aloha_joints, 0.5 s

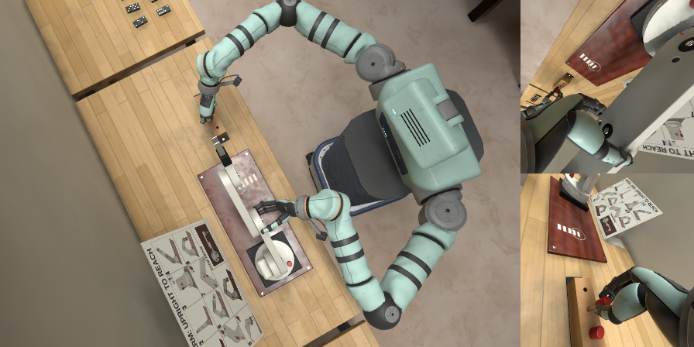R joints 73 75 -48 85 123 -72 -7, 618 -304 885, 0 0 -100, 66 75 0, 9, tips 12 29 104, 18 50 105, 3 50 105. L joints 101 59 -62 125 71 -92 -29, 584 80 1057, 99 15 0, -10 64 76, 66, tips 13 2 105, 18 -77 105, 4 -77 105. Torso joints 142. Base. Camera 591 94 2055, -5 -14 -99, -94 34 0
[1.767, 1.029, -1.080, 2.179, 1.232, -1.609, -0.514, 0.82, 0.013, 0.002, 0.105, 0.018, -0.077, 0.105, 0.004, -0.077, 0.105, 1.266, 1.314, -0.843, 1.477, 2.146, -1.251, -0.121, 0.11, 0.012, 0.029, 0.104, 0.018, 0.050, 0.105, 0.003, 0.050, 0.105, 0.142, 0.000, 0.000, 0.000]

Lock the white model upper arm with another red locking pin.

[1.771, 1.025, -1.083, 2.177, 1.236, -1.617, -0.513, 0.63, 0.011, -0.034, 0.102, 0.017, -0.053, 0.104, 0.003, -0.064, 0.103, 1.304, 1.321, -0.838, 1.465, 2.177, -1.300, -0.098, 0.00, 0.013, 0.037, 0.101, 0.018, 0.045, 0.103, 0.003, 0.049, 0.104, 0.142, 0.000, 0.000, 0.000]
